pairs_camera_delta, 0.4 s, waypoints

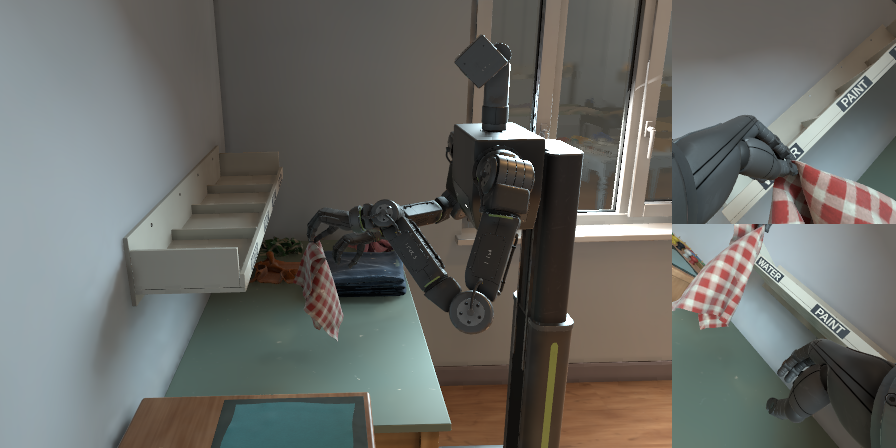R 26 117 1790, -41 90 11, -83 -33 -45, 30, tips 12 18 104, 18 61 105, 3 61 105, -10 61 102, -23 63 92. L -54 31 1473, -61 68 40, 75 66 0, 0, tips 13 -32 106, 17 -45 106, 3 -42 106, -11 -39 102, -23 -40 92. Base. Camera 867, -2 -95 -31

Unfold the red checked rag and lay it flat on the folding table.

R: position x=+0 y=+0 z=+0 grip=+1 thumb thumb_x=+0 thumb_y=+0 thumb_z=+0 index index_x=+0 index_y=+0 index_z=+0 middle middle_x=+0 middle_y=+0 middle_z=+0 | L: position x=-13 y=+6 z=+15 rotation rx=-0.1 ry=+13.7 rz=+3.2 thumb thumb_x=+1 thumb_y=-19 thumb_z=-7 index index_x=+0 index_y=+10 index_z=-3 middle middle_x=+1 middle_y=+6 middle_z=-3 ring ring_x=+0 ring_y=+0 ring_z=+0 little little_x=+0 little_y=+0 little_z=+0 | base forward=+0 left=+0 turn_left=+0.0
